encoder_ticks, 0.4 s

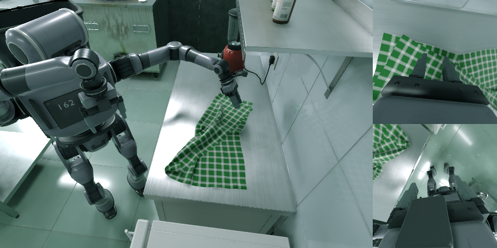R joints 134 -4 -103 62 -44 98 -116, 401 38 1217, 0 0 -100, 0 -100 0, 94. L joints 121 93 -119 82 -95 56 23, 454 654 998, 56 16 -81, 49 -85 18, 40. Torso joints 387. Camera 939 -52 1704, -55 42 -72, 61 79 -1
3577,2001,872,2750,1551,3164,728,94,3422,3103,693,2978,967,2683,2314,40,387

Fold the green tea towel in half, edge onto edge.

3577,2001,872,2751,1551,3165,728,94,3297,3028,629,2691,1345,2471,1773,40,387
